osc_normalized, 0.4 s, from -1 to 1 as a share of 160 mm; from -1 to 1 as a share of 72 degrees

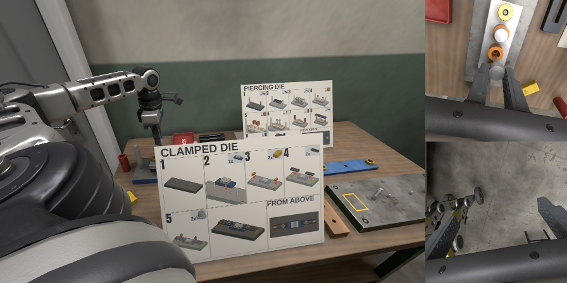R 305 -461 369, 0 0 -100, 0 -100 0, 110. L 272 597 155, 0 -1 -100, -52 -85 1, 21. Base. Head 52 36. Camera 94 69 521, 50 64 -58, 79 -62 0

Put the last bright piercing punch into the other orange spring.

[0.000, 0.000, 0.000, 0.000, 0.000, 0.000, -1.00, 0.002, 0.004, -0.148, 0.000, 0.000, 0.000, 0.99, 0.000, 0.000, 0.000, 0.000, 0.000]
